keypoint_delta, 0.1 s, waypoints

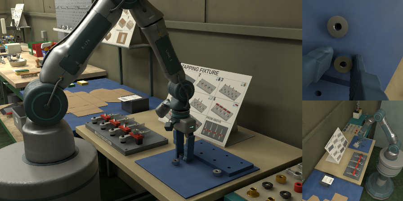R 94 548 1164, 0 100 0, -55 0 83, 33. Base. Camera 560, -1 28 96, 100 3 0

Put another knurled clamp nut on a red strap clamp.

R501502501482500525519500473 B499500500
